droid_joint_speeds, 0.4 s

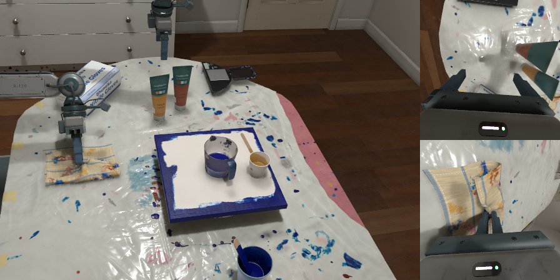R joints -3 -1 91 -41 -88 1, 431 -370 779, 0 -65 -76, 0 -76 65, 8. L joints 48 -22 42 -14 -92 16, 714 -14 922, 0 0 -100, 0 -100 0, 110. Torso joints 884. Camera 533 -1240 1648, 23 70 -68, 97 -22 10

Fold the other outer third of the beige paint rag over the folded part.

[-0.01, 0.03, 0.12, 0.18, -0.10, -0.06, 0.83, 0.00, 0.00, 0.00, 0.00, 0.00, 0.00, 0.00, 0.000]
